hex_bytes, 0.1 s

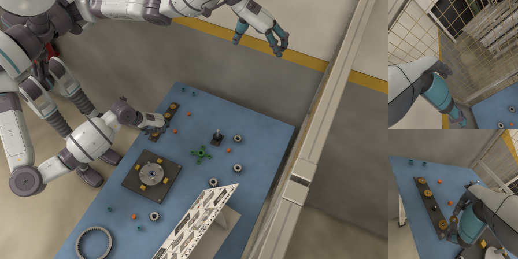R -188 1405 896, 1 100 0, 98 -1 19, 10, tips 24 35 133, 26 77 135, 9 55 83. L 187 791 821, 15 98 10, -90 10 43, 119, tips 21 14 152, 30 -130 154, 6 -130 154. Camera 1458, -1 84 54, 100 1 0

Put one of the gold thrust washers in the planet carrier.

6EC78E7D6800800800FFF8008008008008008008008007E87FE800800800800800000800800800800800800800800800
